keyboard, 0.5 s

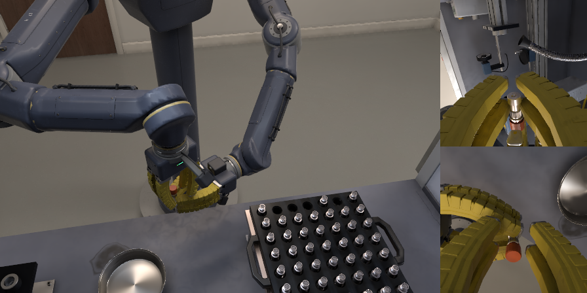R -95 623 464, 0 100 0, -76 0 -65, 31. L -109 659 471, -80 1 -59, 59 0 -80, 7. Camera 806, 0 71 70, 100 0 0

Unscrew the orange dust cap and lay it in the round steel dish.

R> a15 s2 e56 x1 L> x7
